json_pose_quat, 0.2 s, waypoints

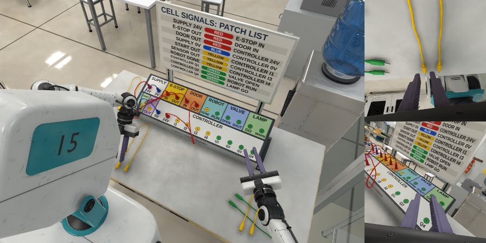R 571 -282 172, 85 49 -17, 52 -80 29, 23. L 357 221 48, -62 -8 -78, 14 -99 -1, 23. Base. Camera 15 -272 981, 55 29 -79, 47 -88 0
{"right": {"position": [0.571, -0.282, 0.172], "rotation": [0.074, -0.702, -0.305, -0.639], "gripper": 0.023}, "left": {"position": [0.357, 0.221, 0.048], "rotation": [0.020, 0.941, 0.066, -0.330], "gripper": 0.023}, "base": [0.000, 0.000, 0.000]}

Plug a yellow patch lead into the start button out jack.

{"left": {"position": [0.347, 0.219, 0.023], "rotation": [0.018, 0.943, 0.053, -0.329], "gripper": 0.022}}
